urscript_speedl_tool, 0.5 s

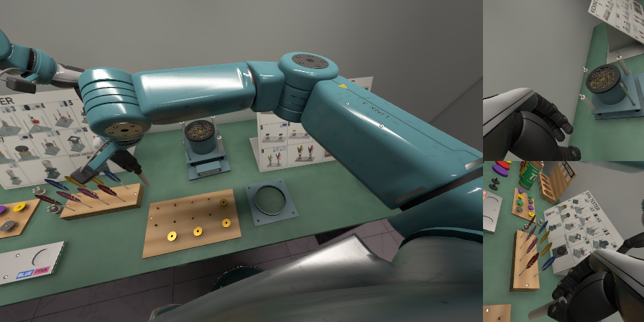R -261 320 222, 0 100 0, -88 0 47, 6, tips 16 35 124, 21 56 125, 4 58 126. L -357 280 383, 0 100 0, -57 0 -82, 19, tips 15 -30 125, 21 -64 126, 4 -64 125. Base. Head -19 53. Camera 532, 0 80 60, 100 0 0

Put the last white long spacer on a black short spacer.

speedl(in_tool([-0.164, -0.014, -0.074, 0.00, 0.00, 0.00]), a=5) # right
rq_move(255) # right
set_thumb([-0.002, 0.002, -0.001]) # right
set_index([0.001, 0.003, 0.002]) # right
set_middle([0.000, 0.000, 0.000]) # right
speedl(in_tool([0.000, 0.000, 0.000, 0.00, 0.00, 0.00]), a=5) # left
rq_move(203) # left
set_thumb([0.000, 0.000, 0.000]) # left
set_index([0.000, 0.000, 0.000]) # left
set_middle([0.000, 0.000, 0.000]) # left
set_base([0.000, 0.000, 0.000])
set_head([0.00, 0.00])
